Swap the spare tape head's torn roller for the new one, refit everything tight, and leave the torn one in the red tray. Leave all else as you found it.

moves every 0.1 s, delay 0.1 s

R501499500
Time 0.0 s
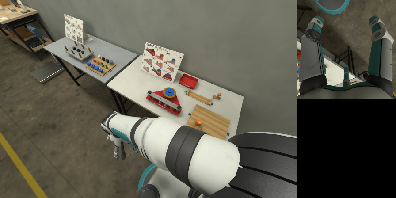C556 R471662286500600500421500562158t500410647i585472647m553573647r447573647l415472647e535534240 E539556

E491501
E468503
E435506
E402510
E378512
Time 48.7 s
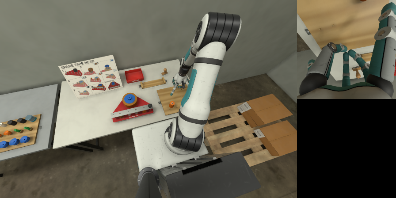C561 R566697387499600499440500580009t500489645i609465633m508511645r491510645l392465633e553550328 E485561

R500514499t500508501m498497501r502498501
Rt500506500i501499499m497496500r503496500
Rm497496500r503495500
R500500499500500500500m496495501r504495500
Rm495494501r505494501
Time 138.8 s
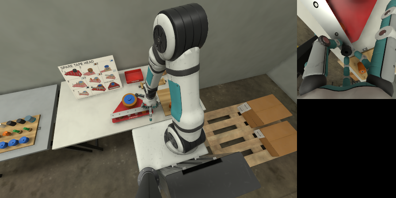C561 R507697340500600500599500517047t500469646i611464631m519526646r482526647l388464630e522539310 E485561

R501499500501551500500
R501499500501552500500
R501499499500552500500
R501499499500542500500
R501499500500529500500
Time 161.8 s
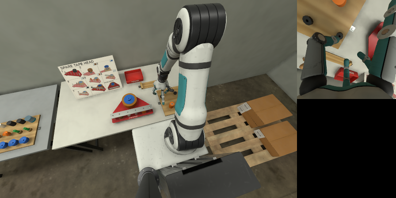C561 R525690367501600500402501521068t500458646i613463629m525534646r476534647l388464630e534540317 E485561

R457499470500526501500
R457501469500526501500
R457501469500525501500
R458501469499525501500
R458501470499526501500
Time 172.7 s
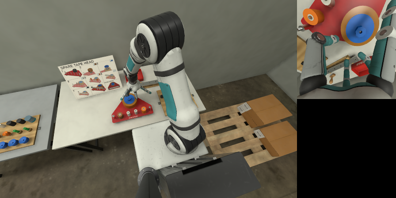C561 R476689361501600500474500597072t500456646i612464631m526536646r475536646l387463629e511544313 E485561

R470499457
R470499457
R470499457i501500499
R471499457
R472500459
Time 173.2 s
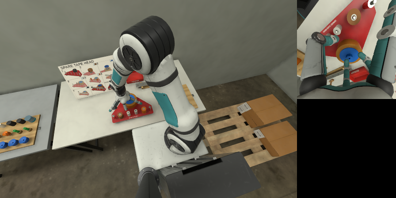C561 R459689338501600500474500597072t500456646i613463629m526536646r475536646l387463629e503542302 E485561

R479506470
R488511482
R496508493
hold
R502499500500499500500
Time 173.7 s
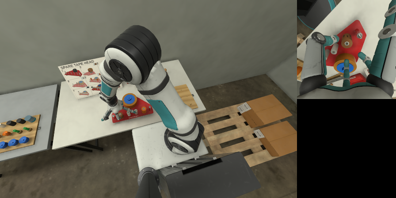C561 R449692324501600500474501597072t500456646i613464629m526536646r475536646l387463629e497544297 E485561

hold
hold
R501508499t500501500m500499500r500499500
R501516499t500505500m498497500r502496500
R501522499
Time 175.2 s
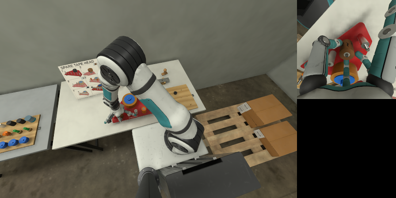C561 R449707324501600500473501596048t500469646i613464629m520527646r481526646l387463629e488553302 E485561

Rt500504500m498497500r502496500
Rt500504500m498497500r502496500
Rt500504500m498497500r502496500
Rt500499500m498497500r503496500
Rm498497501r500501500
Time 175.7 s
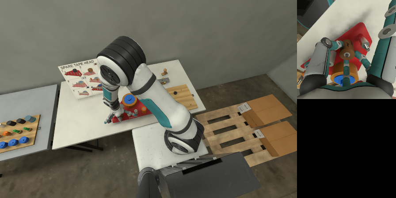C561 R449707324501600499473501596038t500474647i613464629m517523646r484521647l387463629e488553302 E485561

Rt500501499m500501500r501499499
Rt500514494i497501503m494492496r507491495l502501502
Rt500523488i494502505m489486490r512484490l505502504
Rt500520490m490486492r511485491l507502506
R501492500t500521489i494502505m489484491r512484490l506502505
R501480500i494502505l506502505
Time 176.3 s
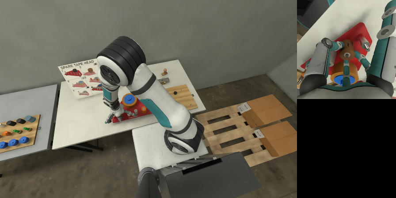C561 R449707324501600499473501596034t500477646i608465633m516522646r485520646l391465633e488553302 E485561

R501470499t500522488i494502505m488484490r513483489l506502505
R501464499t500525485i494502504m487482488r515481487l506502504
R501462501t500524486i494502504r515482488l506502504
R502462504t500521488i493502504m488484490r514484489l505501503
R505468515t500524485i493502504m486482488r515482487l506502504
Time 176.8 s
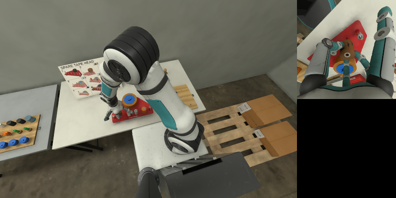C561 R449692324500600500473500596033t500477646i600468639m516522646r485519646l400468640e497543297 E485561

R509479530t500527483m485480486r516479485
R511489542t500528482i495502503m484479485r517478484
R513496549i496501502
R514499551500499500500
R514499551
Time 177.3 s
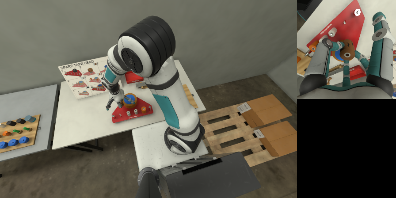C561 R453682342500600499473501596033t500477646i592470644m516522646r486519646l406470644e504541301 E485561

R515499551i498501501r518479484l499500499
R514499551
R514498551501499500500
R514498551i499500500l502500501
R515499551
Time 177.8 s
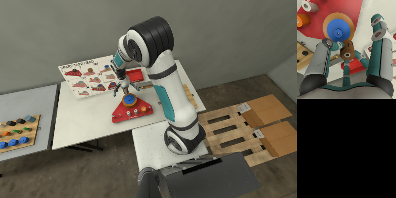C561 R460682370500600499472501596033t500477645i590471645m516521646r486520646l406470643e506547315 E485561

R515499551
R514499550501499500500
R514499550
R514499551
R514499551
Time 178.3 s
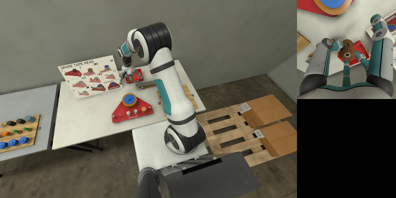C561 R467682401500600499470501596033t500477645i589471645m516521646r486520646l408470644e508561331 E485561

R514499551
R514498551501499500500
R514503547
R512512540
R508520527m483480485r519479483
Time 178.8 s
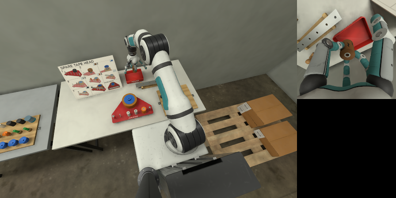C561 R473683426500600499470501595033t500477645i589471645m516521646r486520646l408470644e510575342 E485561

R504525512
R502520502
R501509498
hold
hold
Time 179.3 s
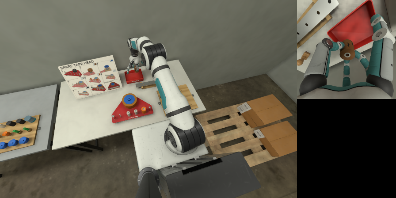C561 R475693433500600500470501595033t500477645i589471645m516522646r486520646l408470644e510587347 E485561

hold
hold
R502504499
R502511499
R503519499
R503523498
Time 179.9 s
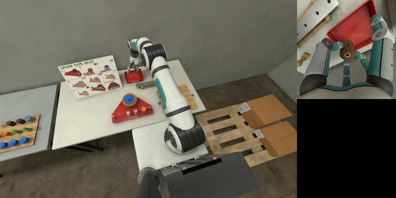C561 R475696434500600500470500595033t500477645i589471645m516522646r486520646l408470644e510589348 E485561

R503527498
R503527499500499500500
R502523499
R502516499
R501509499
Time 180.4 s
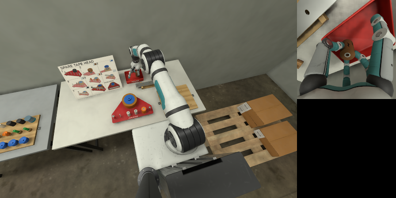C561 R476710433501600499469501595033t500477645i589471645m516522646r486520646l408470644e509598350 E485561

R501504499m482480485r519480483
R501501499
hold
hold
R501500499500501501500t500515492m490490494r510489493
Rt500499500m500499500r500499500
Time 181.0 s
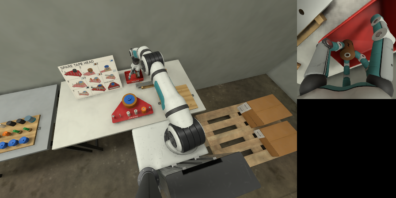C561 R476713433501600500469501595033t500477645i589471645m516522646r486520646l408470644e509600351 E485561

R502499499500501500500m500501500r500501500
hold
Rt500500499m500501500r500501500
Rt500499500
Rt500495500i502499499m502504500r497504500l499500499
Rt500489501i512496494m505508500r493508500l489497493
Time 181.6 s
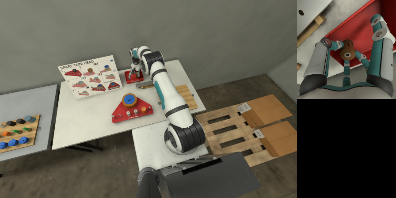C561 R476713433500600500470500595038t500475646i589471645m518524646r485522646l408470644e509600351 E485561

Ri516495491l487496492
R501498499t500494500i518494488m503504500r496505500l487496491
R501496499t500499500m501500500r499501500l489496491
R501485499t500497500i509497493m501502500r498503500l495498496
R501473499t500493500m503505500r496505500
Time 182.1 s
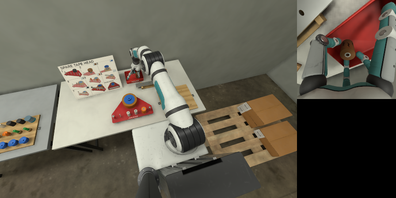C561 R476712433500600500470500595057t500464646i607465634m522531646r479529646l395466636e509599351 E485561

R501462499t500492500i503499497m504505500r495506500l496499497
R503458497l495499496
R510460489500499500500i503499497
R519467479499498500500l497499497
R529480469499497500500
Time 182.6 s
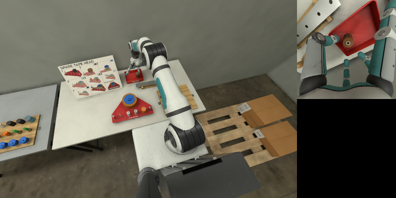C561 R478694431500600500470500595071t500456646i610464632m526535647r474535646l389464631e511584347 E485561

R535492463500497500500
R537498460500496500500
R537499459499496500500
R537499459499496500500
R537499460500496500500
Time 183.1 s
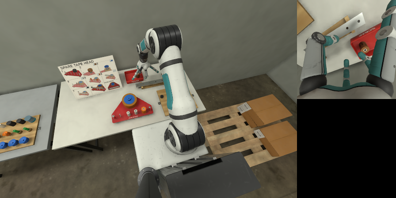C561 R495689412500600500463500593071t500456646i612464630m526535647r474535646l387463629e520562337 E485561

R537499459500496499500
R537499459499497499500
R536499460499497500500
R537499460499496500500
R537499459500496500500
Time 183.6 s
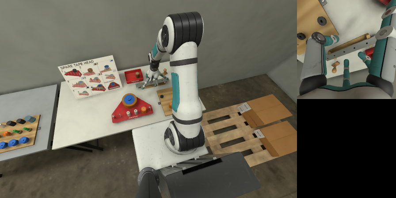C561 R515689391500600500457500590071t500456646i612464630m526535647r474535646l387463629e529548327 E485561

R537499459500496500500
R537499460499496499500
R536500460499497499500
R536500460500497500500
R537499459500496500500
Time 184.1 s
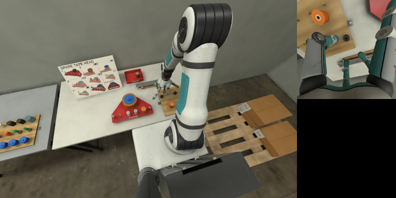C561 R535689369500600500451500587071t500456646i612464630m526535647r474535646l387463629e539540316 E485561

R536501460499496499500
R533505463499497499500
R521514476500498499500
R509520490
R502515498
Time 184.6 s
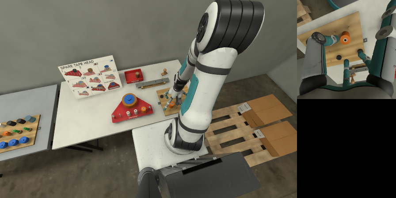C561 R552692351500600500445500584072t500456646i612464630m526535647r474535646l387463629e546536311 E485561

R500505500
R500500499500500500500
hold
hold
hold
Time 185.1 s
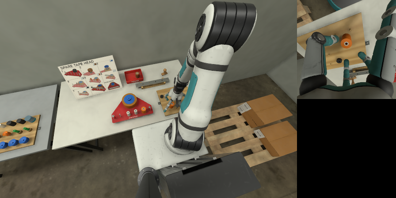C561 R552696350500600500445500584072t500456646i612464630m526535647r474535646l387463629e547538314 E485561

hold
hold
hold
R500500499
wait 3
R501508499t500503500i501500499m498498500r502498500
R501517499t500505500m497496500r503497500
R501522500r503497500
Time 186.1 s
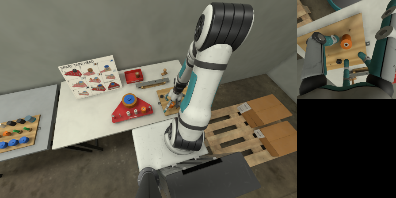C561 R552699350500600500445501584069t500457646i611464631m525535646r475535646l387463629e548539316 E485561

R501523500t500504500m497496500r503496500
R501520499t500504500m497496500r502496500
R501515499t500504500m497496500r502496500
R501510499t500504500m497496500r502496500
R500506499t500504500m497496500r503497500
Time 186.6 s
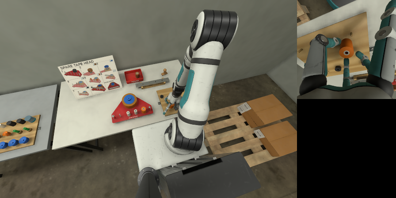C561 R552710350500600499445501584054t500465646i611464631m521528646r479529646l387463629e549548327 E485561

Rt500504500m497496500r503497500
Rt500504500m497496500r503497500
Rt500504500m497496500r502496500
Rt500504500m497496500r502496500
Rt500504500m497496500r502496500
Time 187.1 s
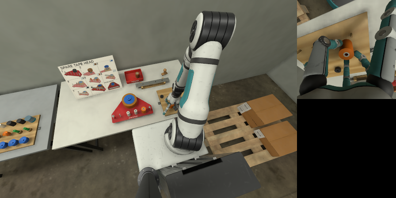C561 R552711350500600500445500584043t500470646i611464631m517523647r482525646l387463629e549549328 E485561

Rt500504500m497496500r503497500
Rt500504500m497496500r503497500
Rt500499500m500500499r503497500
Rt500499500m500500499r503496500
Rt500505498m497496498r502498499l501500501
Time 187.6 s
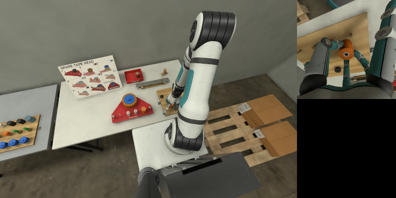C561 R552710350500600500445500584037t500472647i611464631m516521647r485520647l387463629e549549328 E485561

Rt500513495i499500500m493490496r504494496l504501504
Rt500516493i496501504m491488494r506491494l506502505
R501497499i494502505l506502505
R501487499i494502505l506502505
R501475499i495502504m493488494l506502505
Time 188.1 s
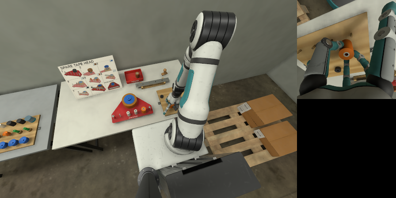C561 R552708350500600500445501584033t500475646i605466636m514520647r486520646l394465635e549547326 E485561

R500466499i495502504l506502505
R500462499t500516492i497501502m492487493r507490494l506502504
R500461499t500518491m491486492r508489493l505502503
R497463498t500519490m490484491r509487493
R485468496500501500500i501500499l505502503
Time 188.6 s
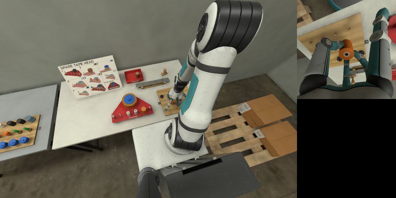C561 R552689350500600500445500584033t500475646i598468642m514520647r486520646l402468641e546534306 E485561

R472475493499502500500r508487493l506502503
R459486489499504500500
R451496488500505500500l504501502
R447500487500504501500l504501502
R447500487500504501500
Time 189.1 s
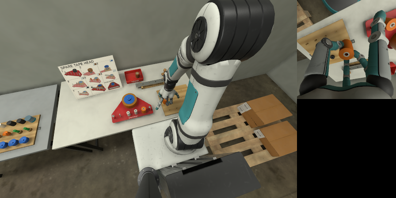C561 R533682345501600500450501587032t500475646i595469643m514519647r486519646l408470644e539531297 E485561

R447500487500505501500
R447500486500505502500
R447500487500505502500
R447499487500504501500
R447500487499504501500
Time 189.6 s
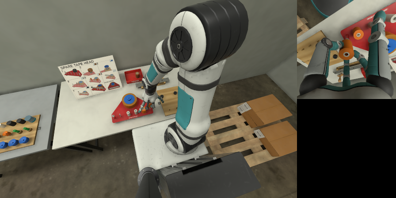C561 R503682338501600500458500591032t500475646i595469643m514519647r486519646l410471645e529531295 E485561

R447500487499505502500
R447500487500505502500
R447499487500505501500
R447500487499504501500
R447500487499504501500
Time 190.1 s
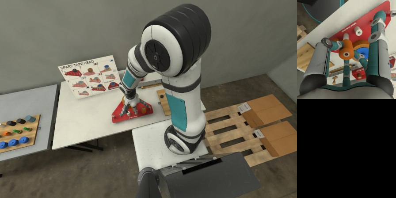C561 R472682330501600500467501594032t500475646i595469643m514519647r486519646l410471645e514534294 E485561

R447500487500505501500m491484492
R449501487500505501500
R464507490
R480513495500502501500
R492510498
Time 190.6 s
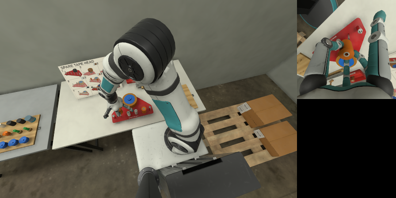C561 R450685324501600500473501596032t500475646i595469643m514519647r486519646l410471645e501540294 E485561

hold
hold
hold
hold
R501504500
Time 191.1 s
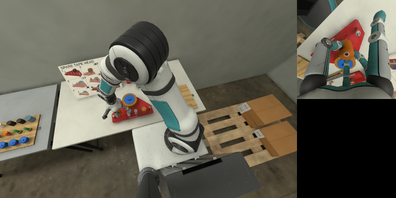C561 R449686324501600500474500596032t500475646i595469643m514519647r486519646l410471645e500541295 E485561

R500510500
R500512500
R501511499
R501509499
R502510499m492483491r507487493
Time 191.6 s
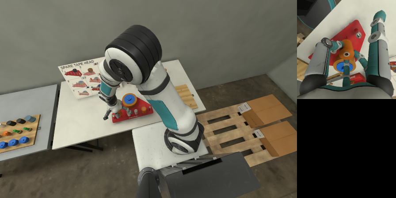C561 R449692324501600500474501596032t500475646i595469643m514519647r486519646l410471645e497543296 E485561

R501514500
R501518500
R501521499
R501522499
R501518499500500501500
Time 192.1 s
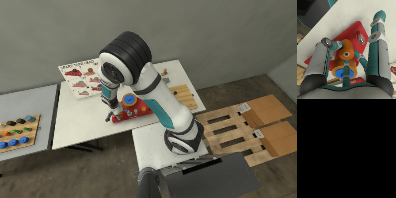C561 R448702324501600500474501596032t500475646i595469643m515519647r486519646l410471645e491549300 E485561

R501514499
R501508499
R501504499
hold
hold
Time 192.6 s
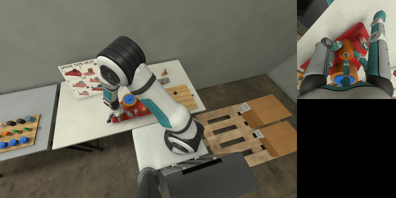C561 R448707324500600499474501596032t500475646i595469643m514519647r486519646l410471645e487553302 E485561

Rt500515493i504499498m494488494r506490495
R501501500500501500500t500505498i501499499m498496498r502497498
Rt500499500i499500500m501500500r500501500
Ri499500501m501500500
R501500499t500499500m501501500r499501500
R501499499
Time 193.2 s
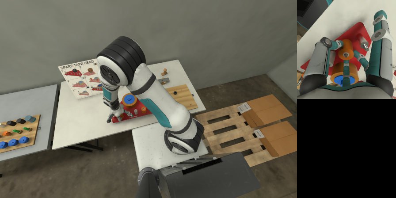C561 R448707324500600499475501597036t500473647i596469643m515520647r485521646l410471645e487553302 E485561

Rt500497500i502500499m502503500r498502500l496499498
Rt500493500i507498495m505507500r496506500l490497494
Rt500490500i509497494m506509500r494509501l487496492
Rt500493500i511496491l487496492
Rl489496492
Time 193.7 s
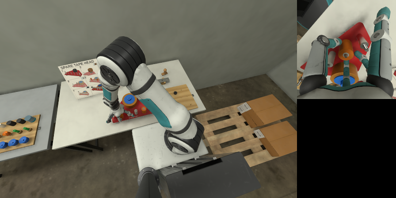C561 R449707324500600499475501597055t500463647i603467638m521528647r480528647l399467638e488553302 E485561

Rr499502500l490497493
Ri506498495l492497493
hold
R502498499i503499497
hold
